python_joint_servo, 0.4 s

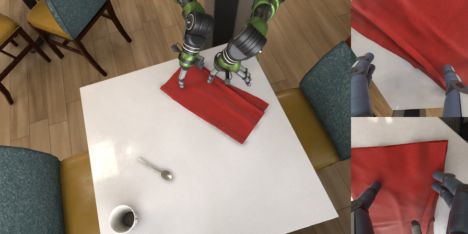R joints -46 2 99 -31 -79 -125, 414 54 18, -4 1 -100, -99 16 4, 97, tips 0 -64 146, 12 51 146, -12 50 147. L joints 4 -10 119 31 -98 113, 398 210 55, -5 14 -99, 34 -93 -15, 126, tips 0 75 146, 12 -74 147, -12 -74 147. Torso joints 607. Camera 886 342 879, -29 -27 -92, -48 87 -10
right.servo_j([-0.808, 0.030, 1.733, -0.540, -1.377, -2.176])
right.gripper.move(0.097)
right.move_thumb(0.000, -0.064, 0.146)
right.move_index(0.012, 0.051, 0.146)
right.move_middle(-0.012, 0.050, 0.147)
left.servo_j([0.077, -0.182, 2.077, 0.534, -1.711, 1.970])
left.gripper.move(0.126)
left.move_thumb(0.000, 0.075, 0.146)
left.move_index(0.012, -0.074, 0.147)
left.move_middle(-0.012, -0.074, 0.147)
torso.move(0.607)

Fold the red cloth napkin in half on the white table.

right.servo_j([-0.810, 0.027, 1.724, -0.545, -1.365, -2.167])
right.gripper.move(0.098)
right.move_middle(-0.012, 0.051, 0.146)
left.servo_j([0.015, -0.284, 2.115, 0.550, -1.607, 1.988])
